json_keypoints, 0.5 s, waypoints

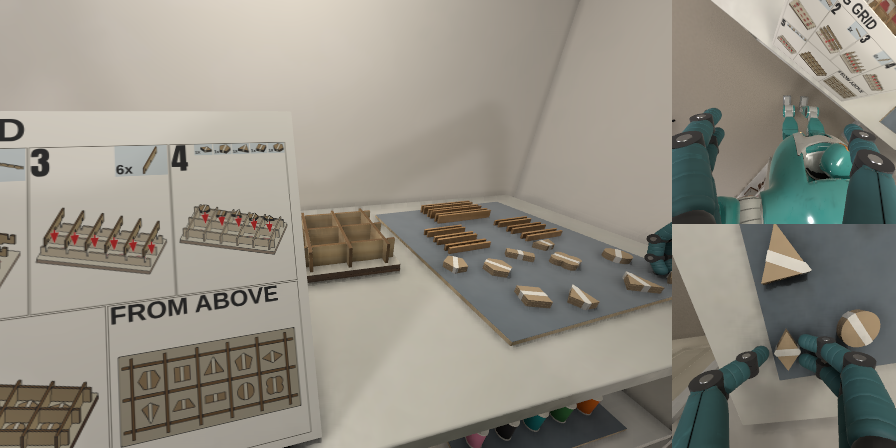R -21 -690 27, 0 0 -100, 78 -62 0, 31, tips 0 -25 145, 12 23 147, -12 24 147. L 338 154 454, 0 0 -100, 0 -100 0, 126, tips 0 75 145, 12 -74 147, -12 -74 147. Base. Head -46 25. Camera 171 -66 264, 63 -65 -42, -72 -70 0
{"right": {"points": [-21.0, -690.1, 146.9, -40.9, -674.0, 26.9, -0.9, -706.0, 26.9], "thumb": [0.0, -24.8, 145.5], "index": [11.5, 23.4, 147.1], "middle": [-11.5, 23.6, 146.7]}, "left": {"points": [338.3, 153.8, 574.2, 338.3, 80.9, 454.2, 338.3, 227.0, 454.3], "thumb": [0.0, 75.1, 145.4], "index": [11.5, -74.1, 146.5], "middle": [-11.5, -74.1, 146.5]}, "base": [0.0, 0.0, 0.000], "head": [-0.798, 0.438]}

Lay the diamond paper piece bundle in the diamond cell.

{"right": {"points": [-21.5, -690.0, 145.1, -36.9, -677.6, 25.1, -6.0, -702.3, 25.1], "thumb": [0.0, -19.8, 145.5], "index": [11.5, 17.2, 147.0], "middle": [-11.5, 18.6, 146.7]}, "head": [-0.797, 0.437]}
